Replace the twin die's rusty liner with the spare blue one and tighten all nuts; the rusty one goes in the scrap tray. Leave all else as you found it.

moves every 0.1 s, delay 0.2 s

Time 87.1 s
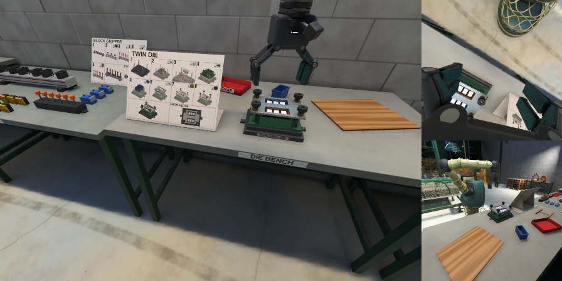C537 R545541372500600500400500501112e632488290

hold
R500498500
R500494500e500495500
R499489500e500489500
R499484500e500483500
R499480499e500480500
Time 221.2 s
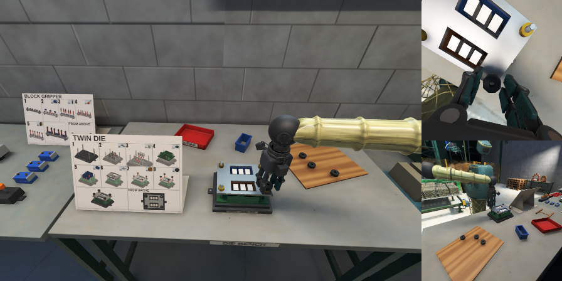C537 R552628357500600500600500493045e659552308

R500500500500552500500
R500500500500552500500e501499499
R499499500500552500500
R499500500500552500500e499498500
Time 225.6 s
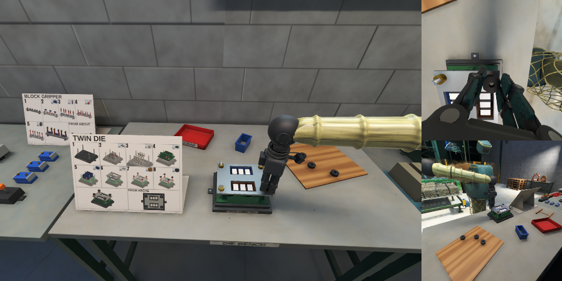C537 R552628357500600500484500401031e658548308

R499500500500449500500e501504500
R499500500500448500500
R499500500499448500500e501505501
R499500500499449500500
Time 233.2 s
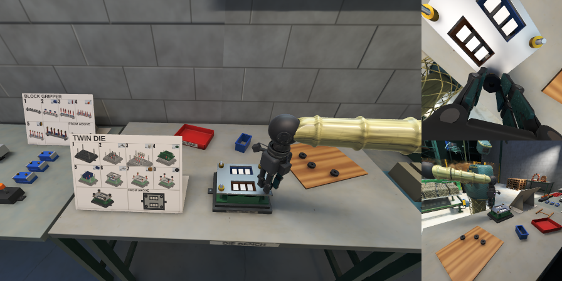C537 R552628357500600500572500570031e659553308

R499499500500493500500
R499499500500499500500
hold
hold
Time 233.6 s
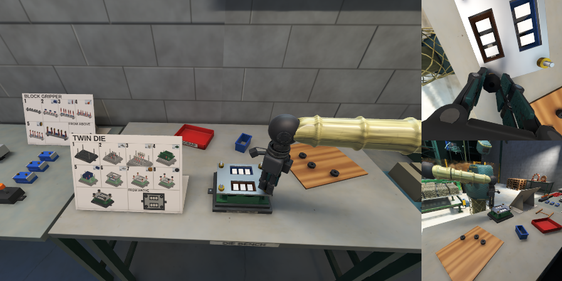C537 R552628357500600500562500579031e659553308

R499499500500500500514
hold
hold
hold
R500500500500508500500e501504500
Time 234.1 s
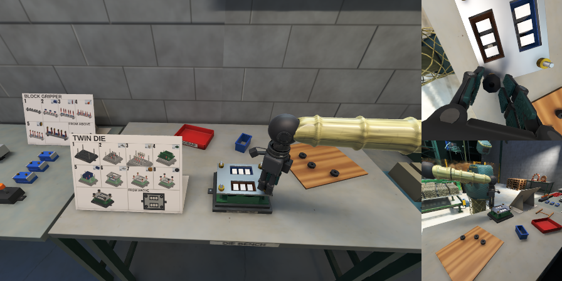C537 R552628357500600500562500579045e659552308

R500500500500527500500
R500500500500544500500e499499500
R499500500500550500500
R499500499500550500500e499499500
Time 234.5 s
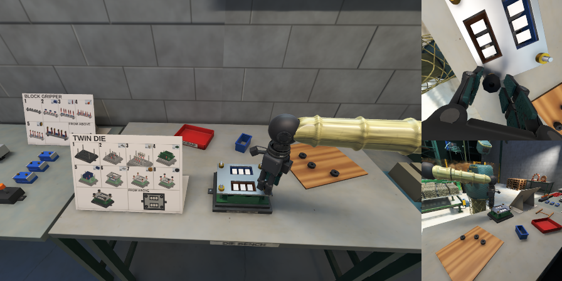C537 R552628357500600500580500560045e659553308

R499500500500550500500
R500500500500551500500e499498500
R500499500500551499500
R500500499500551499500e500498500
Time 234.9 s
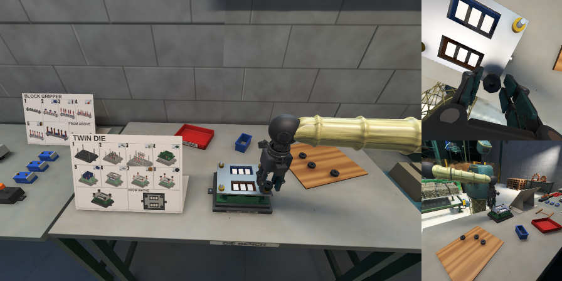C537 R552628358499600500598501479045e659552308

R499500499500550500500
R499500500500550500500
R500499500500550500500e500496499
R499499500500551500500
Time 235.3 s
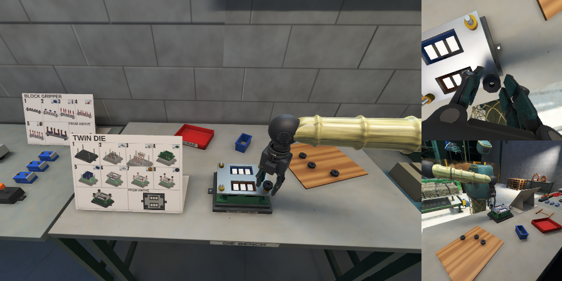C537 R552628357500600500564500424045e659550308

R499500500500551500500e498498501
R499500500500550499500
R500500500500550499500e499498501
R500499500500551500500
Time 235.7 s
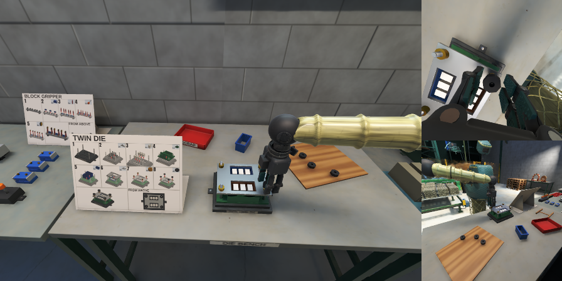C537 R552628357500600500485500401045e658548308

R500499499500551500500e500497499
R499499500500550500500
R499500500500550500500e499497500
R499500500500550500500
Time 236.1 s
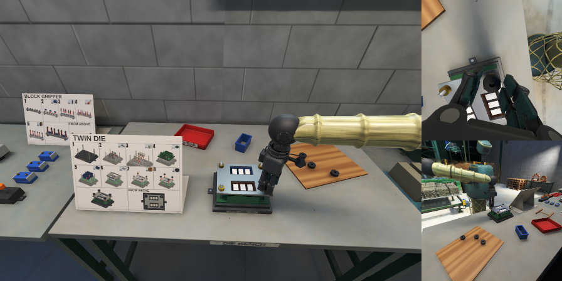C537 R552628357500600500427500432045e658547308

R500500500500550500500e498497500
R500499500500550500500e500498499
R500500500500551500500
R499500500500548499500e499496501
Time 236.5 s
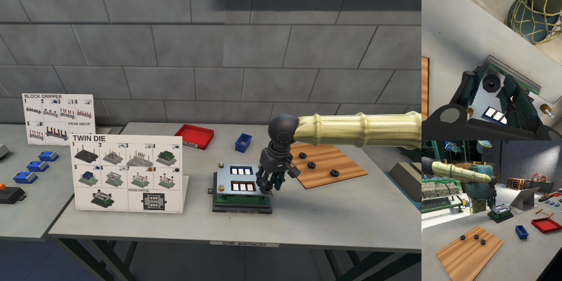C537 R552628357500600500400500499045e658545308

R499500499500536499500
R500500500500523500475
R500499500500511500500
hold
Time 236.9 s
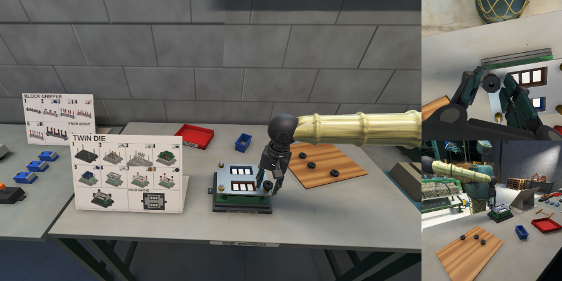C537 R552628357500600500420500560043e657544308

hold
R499499499500495500500
R499499499500477500500e502505500
R499499499500458500500
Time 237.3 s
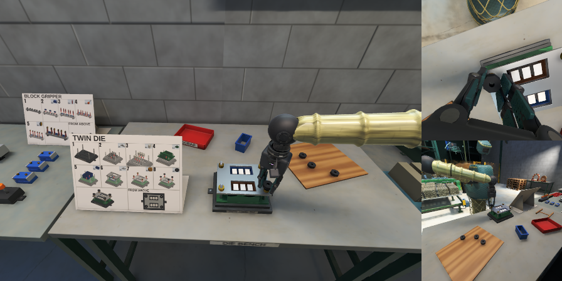C537 R552628357500600500421500561031e657544307

R499499499500450500500
R499499499500449500500e501504500
R499498499500448500500
R499498499500448500500e502505500
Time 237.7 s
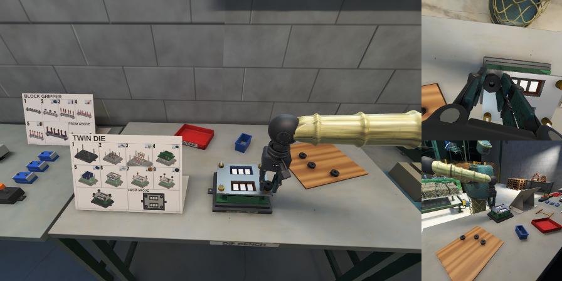C537 R552628357500600500400500497031e658545308

R500498499500449500500
R500498500500449500500e501506500
R500498500500449500500
R500497500500449500500
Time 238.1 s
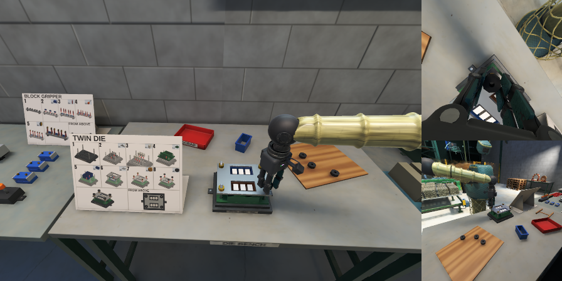C537 R552628357500600500424500435031e658547308

R500497500500449500500e500502500
R500497500500449500500
R500497500500449500500e501505500
R500497500500449499500
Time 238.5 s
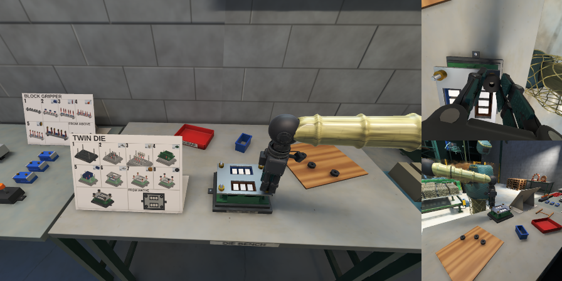C537 R552628357499600500499500400031e659549307

R500497500500449500500e499504501
R500496500500449500500
R500496500500449500500e500502500
R500496500500449499500e500503501
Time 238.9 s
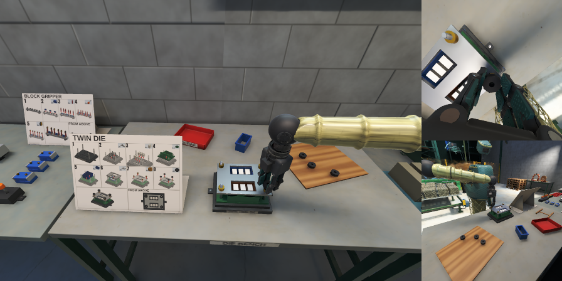C537 R552628357499600500561500421031e659550307

R500496500500449500500e499503501
R499496500500449500500e501501500
R499496500501449500500e500501500
R499495500501454500500e500502500
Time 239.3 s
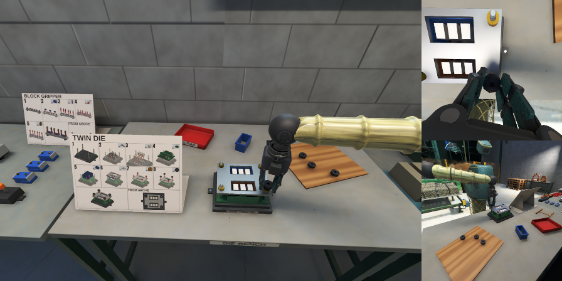C538 R552628357499600499599500485031e659552308

R499496500500472500500
hold
hold
hold
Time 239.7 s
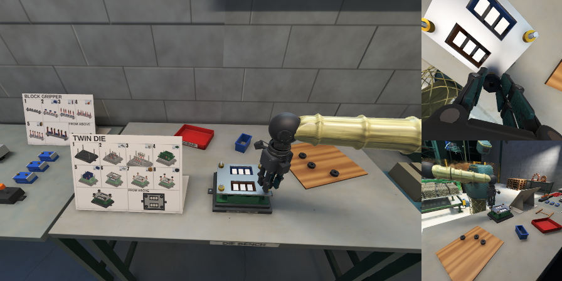C537 R552627357500600500593500537031e659553308

R500493500
R500484500
R502475501500502500500
R506473504500504500500
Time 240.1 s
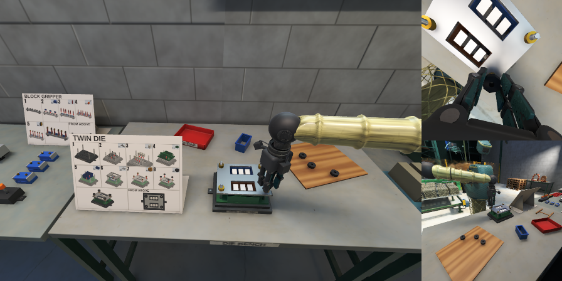C537 R552625357500600500593501537031e660551307

R516481511500510500500e507497488
R527492517500517499500e511505485
R538502524500525499500e514511482
R545508529500529500500
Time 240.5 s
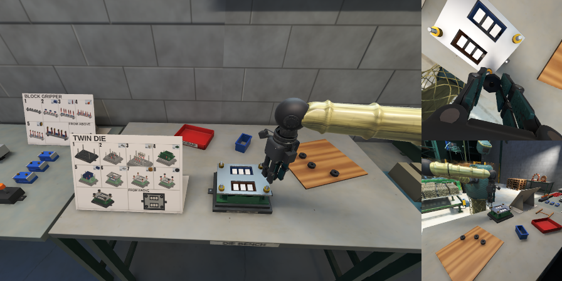C537 R559615362500600500597500523031e663550302

R548512530500531500500
R548514530501532499500
R548516531501532499500
R548517531501532499500e507512490
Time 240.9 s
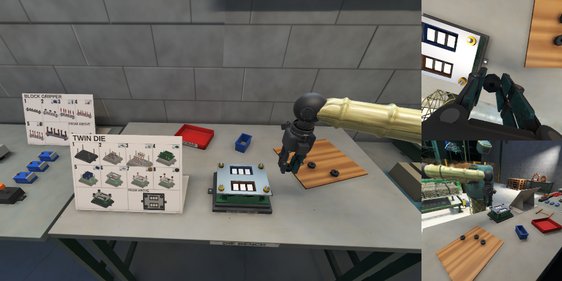C537 R576619372499600499599501484031e668554294

R547518530501532499500e506512492
R547518530500532499500e504509495
R548517530500532499500e502508498
R548518530501532499500
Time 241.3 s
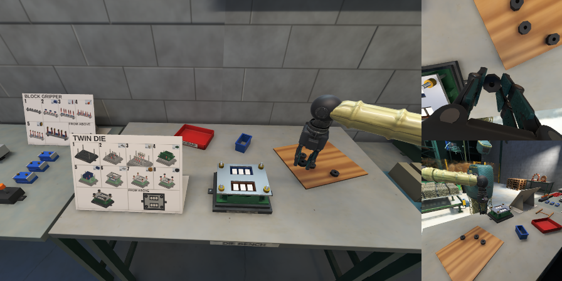C537 R597627385499600500580500440031e670559290

R547519530501532499500
R547518531501532499500
R547517531501532499500
R546518530501531499500e496507510
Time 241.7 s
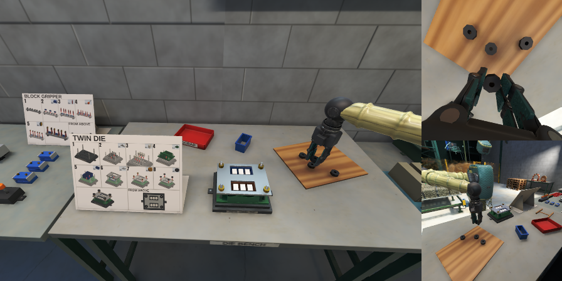C537 R621636399499600499538500407031e670561291

R538520525501526499500
R529523519501520499500
R516525512501512499500
R506526504501506499500
